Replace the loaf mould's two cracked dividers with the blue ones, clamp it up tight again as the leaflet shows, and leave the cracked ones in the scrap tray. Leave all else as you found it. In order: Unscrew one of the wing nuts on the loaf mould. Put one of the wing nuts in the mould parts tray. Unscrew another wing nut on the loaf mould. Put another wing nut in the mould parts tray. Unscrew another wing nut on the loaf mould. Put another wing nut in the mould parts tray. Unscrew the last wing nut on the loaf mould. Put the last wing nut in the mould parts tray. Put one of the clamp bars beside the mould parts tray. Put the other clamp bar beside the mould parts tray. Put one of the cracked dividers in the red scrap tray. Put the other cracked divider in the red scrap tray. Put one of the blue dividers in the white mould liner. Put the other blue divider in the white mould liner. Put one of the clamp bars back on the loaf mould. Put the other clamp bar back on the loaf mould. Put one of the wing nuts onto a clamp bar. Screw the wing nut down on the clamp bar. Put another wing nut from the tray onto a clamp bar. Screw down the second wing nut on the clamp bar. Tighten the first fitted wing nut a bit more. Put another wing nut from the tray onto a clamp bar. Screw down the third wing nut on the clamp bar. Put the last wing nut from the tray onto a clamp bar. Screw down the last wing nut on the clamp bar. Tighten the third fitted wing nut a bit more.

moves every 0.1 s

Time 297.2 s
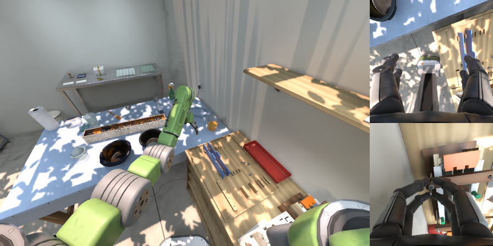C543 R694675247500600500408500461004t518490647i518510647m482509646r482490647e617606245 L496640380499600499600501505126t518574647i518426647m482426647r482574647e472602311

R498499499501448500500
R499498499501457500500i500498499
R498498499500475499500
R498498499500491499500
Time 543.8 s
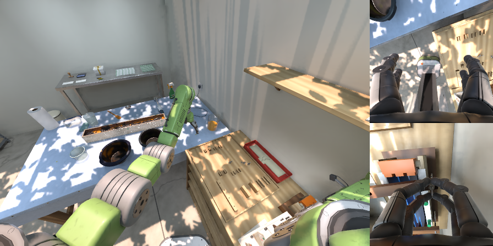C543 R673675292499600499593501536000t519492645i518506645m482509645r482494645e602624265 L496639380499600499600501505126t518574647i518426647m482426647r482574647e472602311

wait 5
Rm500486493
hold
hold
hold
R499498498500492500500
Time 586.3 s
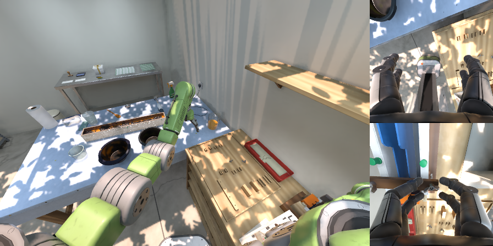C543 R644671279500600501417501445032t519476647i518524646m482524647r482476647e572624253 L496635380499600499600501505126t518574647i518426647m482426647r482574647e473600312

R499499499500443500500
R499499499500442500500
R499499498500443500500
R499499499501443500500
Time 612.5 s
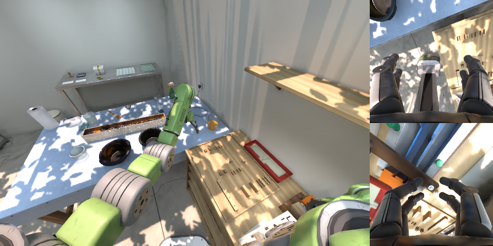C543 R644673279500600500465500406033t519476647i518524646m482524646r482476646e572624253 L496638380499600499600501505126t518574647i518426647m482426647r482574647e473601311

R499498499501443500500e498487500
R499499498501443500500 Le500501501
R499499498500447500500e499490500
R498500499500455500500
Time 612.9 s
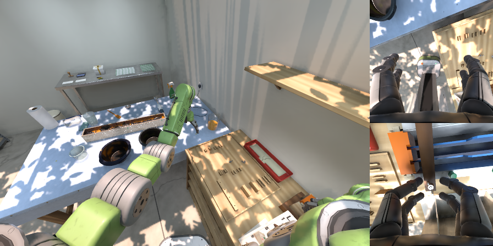C543 R643673279499600500541501409033t519476647i518524646m482524646r482476646e571620253 L496638380499600499600501505126t518574647i518426647m482426647r482574647e473601311

R500497500501472499500
R499500499500489500500
R499499499500498500500
hold
Rt500503500i500498500m500499501r500502500
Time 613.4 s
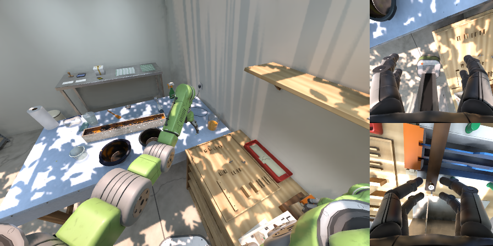C543 R643673279499600500556501417033t519476647i518524646m482524646r482476646e571618253 L496638380499600499600501505126t518574647i518426647m482426647r482574647e473601311

Rt500506500i500495500m500496501r500505500
Rm500496500
Rt500505500i500495500m500494500r500505500
Rt500505500i500495500m500494500r500505500
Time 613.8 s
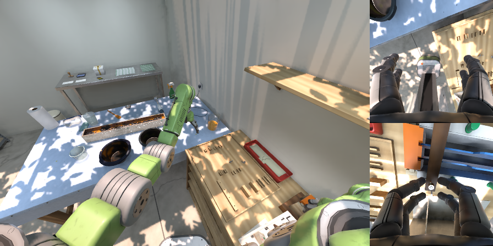C543 R643673279499600500556501417022t519482647i518520646m482521647r482480646e571618253 L496638380499600499600501505126t518574647i518426647m482426647r482574647e473601311

Rt500505500i500495500m500495500r500505500
Rt500505500i500495500m500494500r500505500
Rt500505500i500495500m500494500r500505500
Ri500495500m500495500r500505500
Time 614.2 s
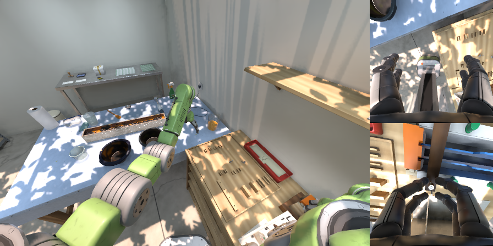C543 R643674279499600500556501417010t519488647i518514647m482514647r482486647e571618253 L496638380499600499600501505126t518574647i518426647m482426647r482574647e473601311

Ri500499499m500498499r500501499
R499499499500502500500t500505498i500493498m500493497r500507498
R499499498500516500500t500501500i500498500m500498500r500502500
R499499498500533500500
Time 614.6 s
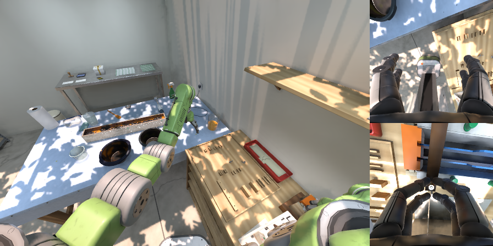C543 R643674279499600500549501413002t519491646i518509645m482509646r482491645e571619253 L496638380499600499600501505126t518574647i518426647m482426647r482574647e473601311

R499499499500546500500t500502499i500501500m500499500r500499500
R499499499500554500500t500507497i500495497m500493497r500505497
R499499498500557499500
R499499498500558499500
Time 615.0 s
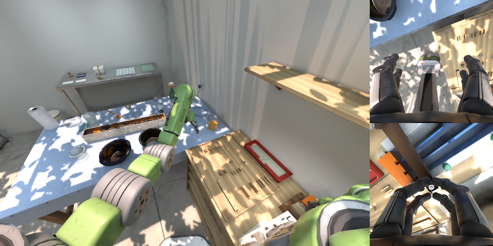C543 R643674279500600501478501402000t519492646i518508644m482508646r482492645e571622253 L496638380499600499600501505126t518574647i518426647m482426647r482574647e473601311

R499498498500558500500i500496499r500504499
R499498498500558500500m500494497r500505498
R499498498500557500500
R499498499500558500500i500497499m500495498r500504499
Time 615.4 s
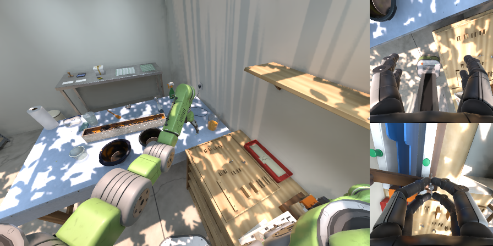C543 R643674279501600501413501451000t519492646i518507645m482508646r482492645e572627253 L496638380499600499600501505126t518574647i518426647m482426647r482574647e473601311

R499498499500558500500t500504498i500498499m500496498r500503499
R499499499500558500500i500499499r500502499
R499499498500557500500m500497498r500501499
R499498498500557500500m500496498
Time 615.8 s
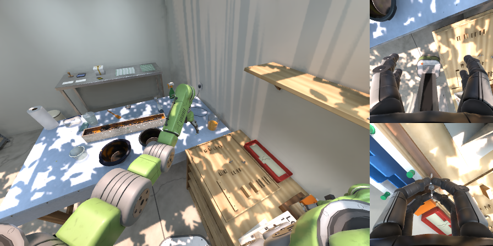C543 R644674278501600500405501532000t519492646i518508645m482509646r482493645e573630253 L496638380499600499600501505126t518574647i518426647m482426647r482574647e473601311

R499499499500553500500t500505498i500496499m500493497r500504499
R499499499500546500500t500507497i500492497m500489495r500507497
R499498499500529500500m500488495r500507497
Rm500489495
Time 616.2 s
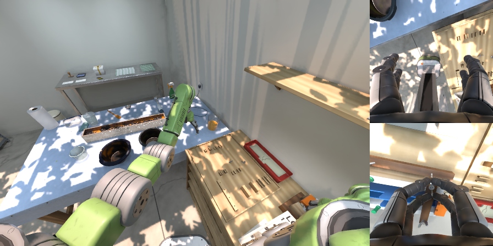C543 R643674278501600499442501582000t519492646i518507645m482509645r482494644e574633254 L496638380499600499600501505126t518574647i518426647m482426647r482574647e473601311

Ri500494497m500491496r500504498
Rt499506498i500495498r500503499
Rt499505498i500496498m500492497
Rm500493497r500503499
Rt500503498i500498499m500496498r500502499
Rt500501500i500499500m500499500r500501500
Rt500499500i500501500m500501500r500499500
Rt500498500i500501500m500501500r500498500
Rt500498500i500502500m500502500r500497500
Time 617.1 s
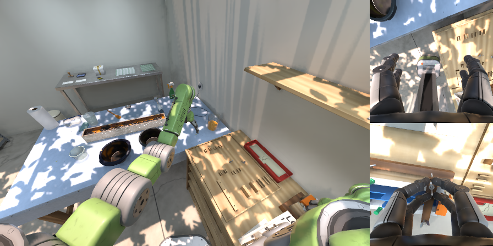C543 R644673278501600499443501582003t519490646i518509645m482511646r482492645e574633254 L496638380499600499600501505126t518574647i518426647m482426647r482574647e473601311

Rt500497500i500503500m500502500r500497500
Rt500491500i500509501m500508500r500491501
Rt500487500i500514501m500513500r500486501
Rt500489500m500511500
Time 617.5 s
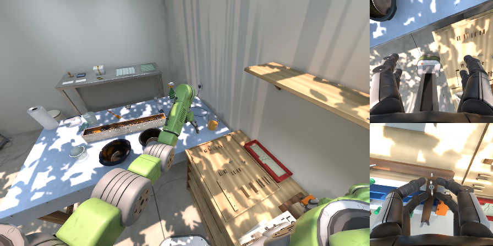C543 R644673278501600499443501582023t519480647i518519646m482519646r482482646e574633254 L496638380499600499600501505126t518574647i518426647m482426647r482574647e473601311

Rr500492501
Rr500496501
Rt500499500i500502501
R499499499500492500500
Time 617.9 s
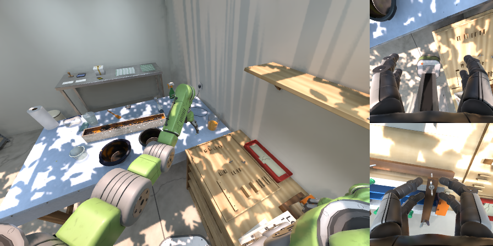C543 R644673278501600499443501582032t519476647i518524647m482524646r482476647e574633254 L496638380499600499600501505126t518574647i518426647m482426647r482574647e473601311

R499499499500476500500
R498499499501460500500
R498499498500449500500
R499499498500444500500
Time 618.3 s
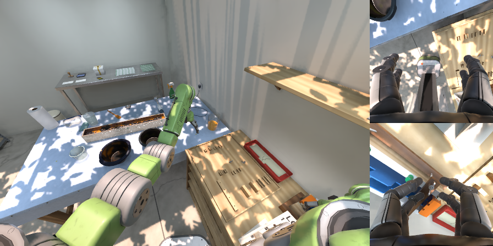C543 R644673278501600500406501535033t519476647i518525647m482524646r482476647e573631253 L496638380499600499600501505126t518574647i518426647m482426647r482574647e473601311

R499499499500443500500
R499499499500443500500
R499499499500443500500
R499499499500442500500
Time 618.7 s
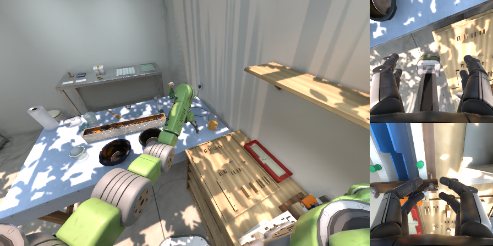C543 R644674279500600500411500454033t519476647i518525647m482524646r482476647e572627253 L496638380499600499600501505126t518574647i518426647m482426647r482574647e473601311

R499499499501442500500
R499499499501442500500
R499499498500443500500
R499499499500443499500
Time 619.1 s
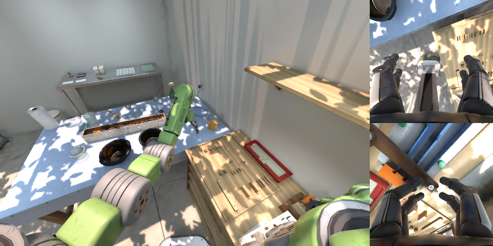C543 R643673279499600501474500403033t519476647i518525647m482524646r482476647e572623253 L496638380499600499600501505126t518574647i518426647m482426647r482574647e473601311

R499499499500443499500
R499499499500445500500
R499499499500450500500
R499499499501462500500
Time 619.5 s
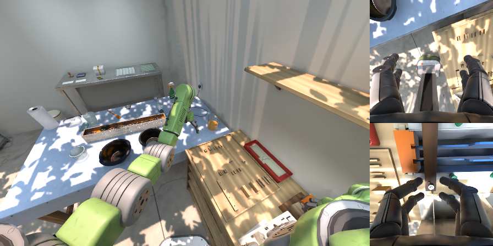C543 R643674279499600500548501412033t519476647i518525647m482524646r482476647e571620253 L496638380499600499600501505126t518574647i518426647m482426647r482574647e473601311

R499499499501480500500
hold
hold
Rt500502500i500497500m500499501r500502500
Rt500505500i500494500m500496501r500505500
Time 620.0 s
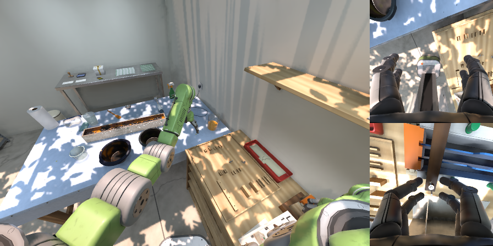C543 R643673279499600501557501418032t519476647i518524647m482524646r482476647e571619253 L496638380499600499600501505126t518574647i518426647m482426647r482574647e473601311

Rm500496500
Rt500505500i500494500m500494500r500505500
Rt500505500i500494500m500494500r500505500
Rt500505500i500494500m500495500r500505500
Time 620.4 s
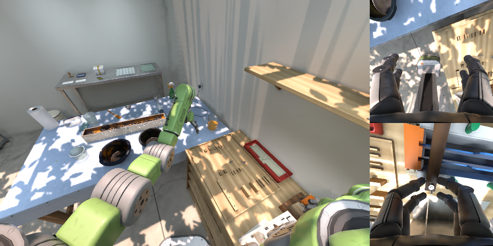C543 R643673279499600501557501418019t519482647i518517647m482518647r482482647e571619253 L496638380499600499600501505126t518574647i518426647m482426647r482574647e473601311

Rt500505500i500494500m500494500r500505500
Rt500505500i500494500m500494500r500505500
Rt500505500i500494500m500494500r500505500
Rt500505500i500494500m500494500r500505500
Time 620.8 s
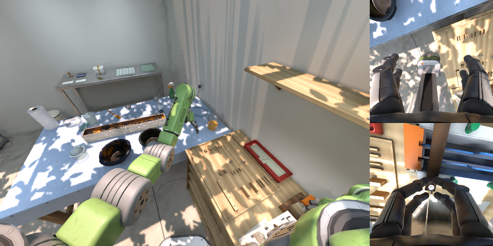C543 R643673279499600501556501417006t519489647i518510647m482512647r482488647e571619253 L496638380499600499600501505126t518574647i518426647m482426647r482574647e473601311

Rt500505500i500494500m500494500r500505500
Rt500503500i500495499m500494500r500505500
Rt500499500i500498499m500499499r500505500
Rt500507497i500489495m500489495r500509496
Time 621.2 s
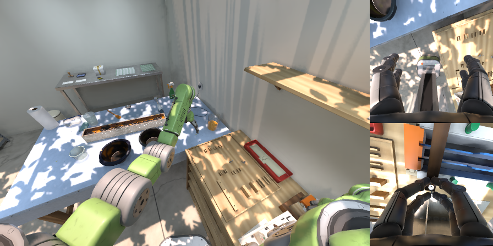C543 R643673279499600501557501418000t519490647i518507647m482509648r482492647e571619253 L496638380499600499600501505126t518574647i518426647m482426647r482574647e473601311

Rt500514493i500480489m500480489r500517490
Rt500517491i500477487m500476487r500521487
R499499499500501500500t500513493i500482490m500481490r500516491
R499498499500505500500
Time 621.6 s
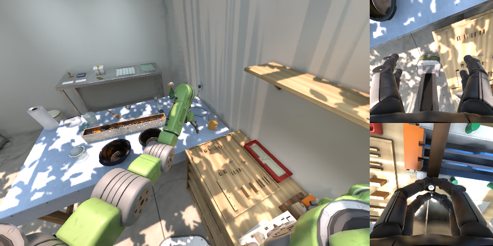C543 R643674279499600501556501417000t519492646i518505646m482507646r482494646e571619252 L496638380499600499600501505126t518574647i518426647m482426647r482574647e473601311

R498498499500509500500t499513494i500482490m500481490
R498498499500511500500i500481490m500480489r500517491
R499498499500512500500t499515493i500480489m500478489r500518490
R499498499500512500500t499517492i500478488m500476487r500520489
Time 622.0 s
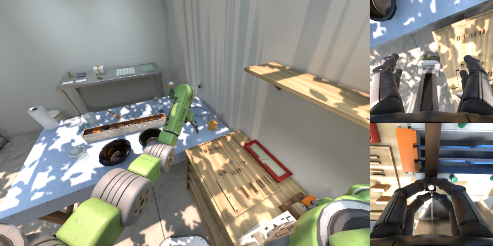C543 R643674279499600501544501410000t519492646i518505646m482508647r482494646e571620253 L496638380499600499600501505126t518574647i518426647m482426647r482574647e472601311

R498498498500512500500t500518491i500477487m500475486r500522488
R498498498500512500500i500476486m500474485r500522487e500498500
R498498499500512500500
R498498499500512500500
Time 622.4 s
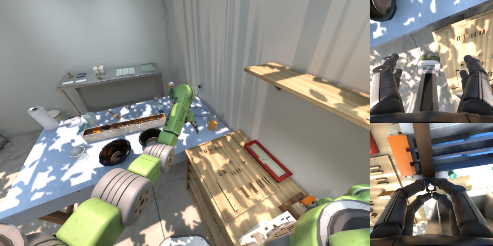C543 R643674279499600501527501404000t520492646i518504646m482507646r482494646e571620252 L496638380499600499600501505126t518574647i518426647m482426647r482574647e472601311

R498498499500512500500
R498498499500512500500
R498498500500512499500
R497498500501512499500r500523487
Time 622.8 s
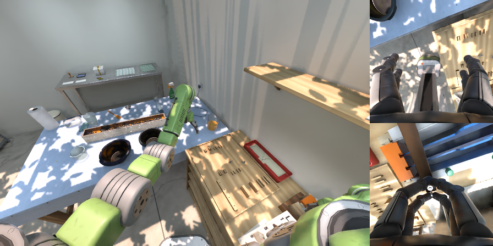C543 R643674279499600500512500401000t521496645i518500644m482508647r482494645e571621253 L496638380499600499600501505126t518574647i518426647m482426647r482574647e472601311

R498498501501512500500t497514492
R498498501500512500500r500522487
R498498501500512500500
R499498501501512500500
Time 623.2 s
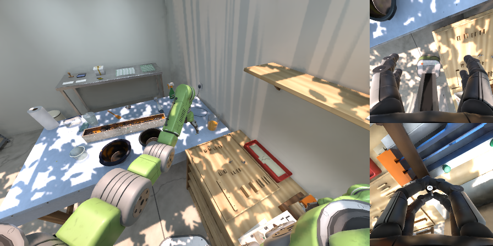C543 R643674279500600500493500400000t521493646i518498643m482509647r482497645e571622253 L496638380499600499600501505126t518574647i518426647m482426647r482574647e472601312

R499498501501512500500
R500497500500512500500t497517491i500482489m500473485r500516490
R500498500500512500500
R501498500500512500500
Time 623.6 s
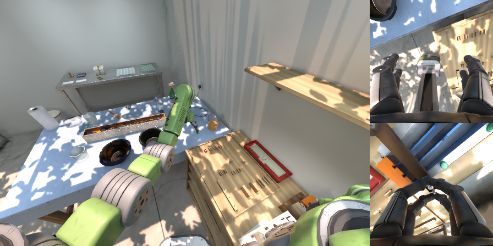C543 R643674279500600501475501403000t521493646i518498643m482507647r482501643e571623253 L497638380499600499600501505126t518574647i518426647m482426647r482574647e473601311

R501498500500512500500i500481489
R500498499500511500500
R500498499500511500500
R500499499500512500500r500517490
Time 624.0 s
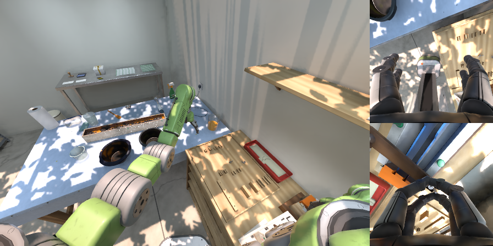C543 R643674279500600501459501409000t521493646i518498643m482506646r482500643e572624253 L497638380499600499600501505126t518574647i518426647m482426647r482574647e473601311

R500499499500512500500t498516492i500483491m500477487r500515492
R499499499500512500500t498518491i500481489m500474485r500517490
R498499498500512500500
R498499499500512500500t498518490i500481488
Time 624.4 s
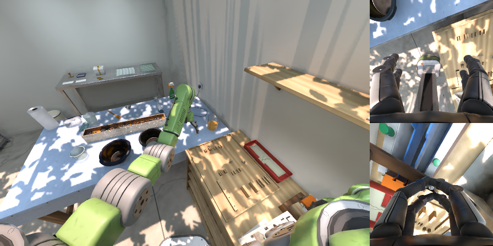C543 R643674279500600501443500418000t521493647i518498644m482506646r482500643e572624253 L496638380499600499600501505126t518574647i518426647m482426647r482574647e473601311

R499499499500512499500r500518490
R499499499500511499500
R499500499500511500500
R499499499500512500500
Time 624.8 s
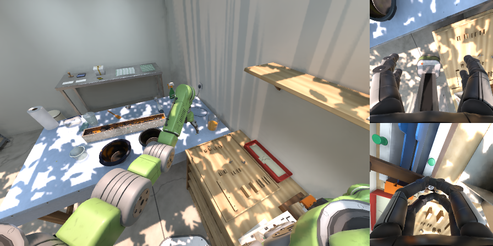C543 R643674279500600501430501428000t521493647i518498644m482506646r482500643e572625253 L496638380499600499600501505126t518574647i518426647m482426647r482574647e473601311

R499498499500512500500
R499499499500512500500
R499500499500512500500
R499499499500512500500
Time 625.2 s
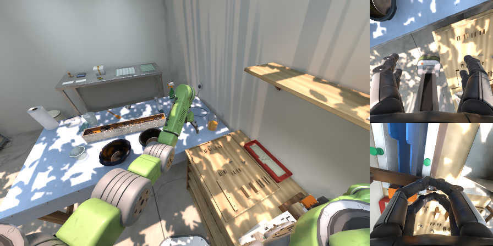C543 R644674279500600500419501442000t521493647i518498644m482506646r482500643e572626253 L496638380499600499600501505126t518574647i518426647m482426647r482574647e473601311

R499499499501512500500
R499499498501512500500
R499499498500511500500
R499499499500507500500
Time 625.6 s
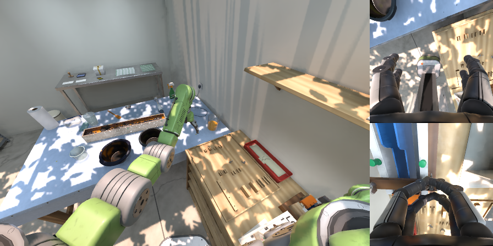C543 R644674279501600501410501457000t521493647i518498644m482506646r482500643e572627253 L496638380499600499600501505126t518574647i518426647m482426647r482574647e473601311

R499499499500503500500
R499499499
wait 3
Rt498516491i500484490m500477486r500515491
Rt498504496i500499497m500491494r500502498
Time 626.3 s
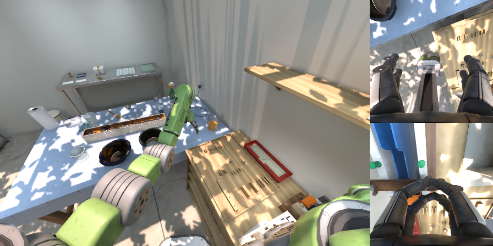C543 R644674279500600501409501459000t521493646i518498643m482506646r482500643e572627253 L496638380499600499600501505126t518574647i518426647m482426647r482574647e473601311

Rt498489499i500518502m500510499r500484502
Rt499483500i500526503m500518500r500476503
Rt499485501m500518501
Ri500514502r500487502
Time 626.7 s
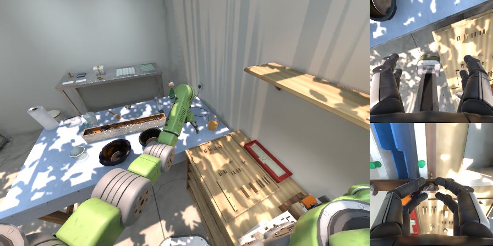C543 R644674279500600501409501459025t519478646i518519646m482519646r482480646e572627253 L496638380499600499600501505126t518574647i518426647m482426647r482574647e473601311

hold
hold
R499499499500493500500
R499499499500478500500
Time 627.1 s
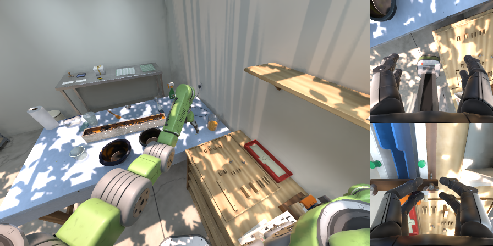C543 R644674279500600501410501456032t519476646i518524647m482524646r482476647e572627253 L496638380499600499600501505126t518574647i518426647m482426647r482574647e473601311

R499499499500462500500
R498499499500450500500
R499499498500445500500
R499499499501443500500
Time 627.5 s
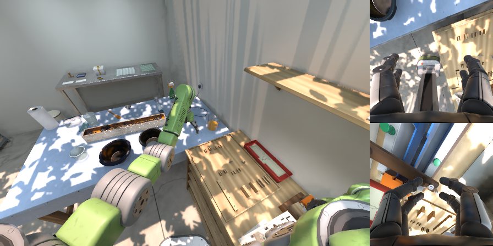C543 R643674279500600501456500410033t519476646i518524647m482525646r482476647e572624253 L496638380499600499600501505126t518574647i518426647m482426647r482574647e473601311

R499499499501443500500
R499499499500443500500
R499499498500445499500
R498499499500452500500
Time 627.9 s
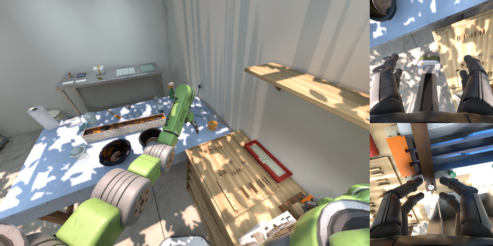C543 R643674279499600500536501407033t519476646i518524647m482525646r482476647e571620253 L496638380499600499600501505126t518574647i518426647m482426647r482574647e473601311

R499499499500465500500
R500499499500482500500
hold
hold
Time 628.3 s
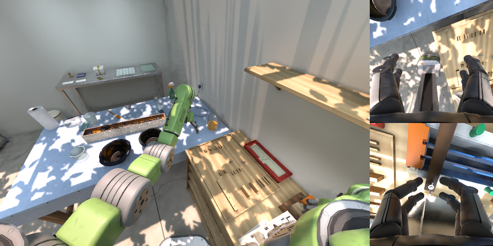C543 R643674279499600500564501423033t519476646i518524647m482525646r482476647e571619253 L496638380499600499600501505126t518574647i518426647m482426647r482574647e473601311

Rt500506500m500497500
Rt500508499m500493498
Rt500511497
Rt500511497m500493498
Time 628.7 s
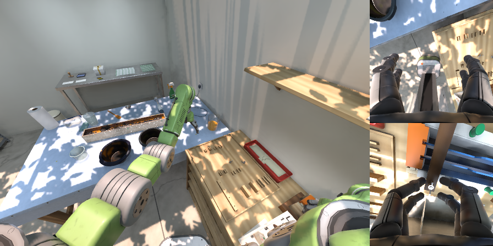C543 R643674279499600500563501423025t519484645i518524647m482519645r482476647e571619253 L496638380499600499600501505126t518574647i518426647m482426647r482574647e473601311

Rt500510497m500493498
Rt500509498m500493498
Rt500508497m500493497
Rt500508497m500493497
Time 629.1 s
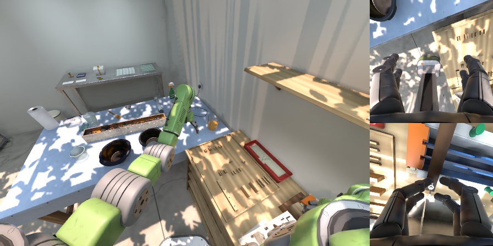C543 R643674279499600500563501423013t519495642i518524647m482512643r482476647e571619253 L496638380499600499600501505126t518574647i518426647m482426647r482574647e473601311

Rt500508497m500494497
Rt499507497m500494497
R499498498m500494497
Rm500494497
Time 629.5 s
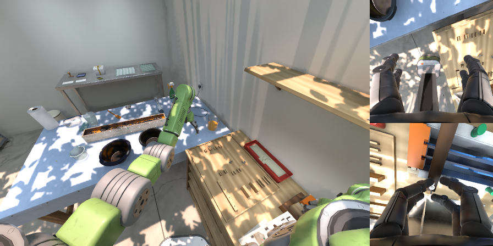C543 R643674279499600500564501423010t518498642i518524647m482505639r482476647e571619252 L497638380499600499600501505126t518574647i518426647m482426647r482574647e473601311

Rt500505498m500491495
R500500497m500491495
R499501498m500491495
R499502499m500492495
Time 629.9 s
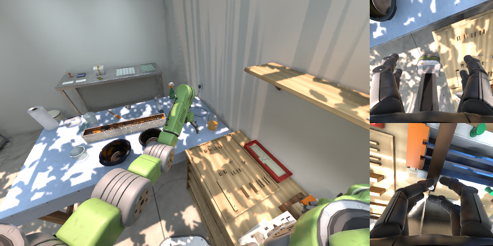C543 R643674279499600500564501423009t518499642i518524647m482499636r482476647e571619252 L496638380499600499600501505126t518574647i518426647m482426647r482574647e473601311

R499502499m500492494
R499502499m500492494
hold
hold
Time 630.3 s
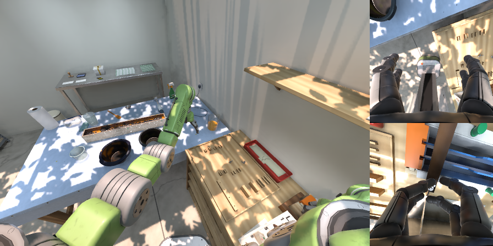C543 R643675279499600500564501423007t518501641i518524647m482496633r482476647e571619253 L496638380499600499600501505126t518574647i518426647m482426647r482574647e473601311

hold
Rt500506497m500492494
Rt500514490
hold
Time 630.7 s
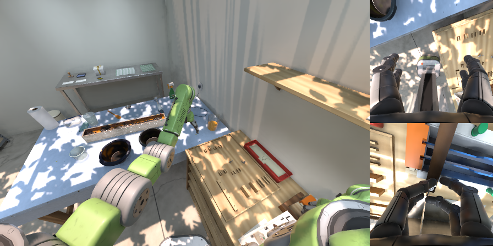C543 R643675279499600500564501423004t518505639i518524647m482491630r482476647e571619253 L496638380499600499600501505126t518574647i518426647m482426647r482574647e473601311

hold
hold
Rt500504497
hold
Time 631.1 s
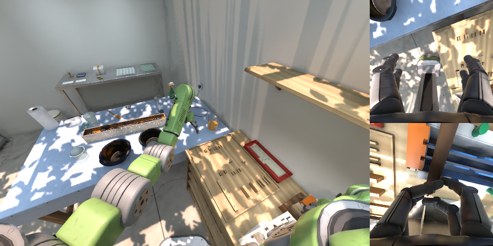C543 R643675279499600500563501423000t518515631i518524647m482488628r482476647e571619252 L496638380499600499600501505126t518574647i518426647m482426647r482574647e473601311

hold
hold
hold
hold
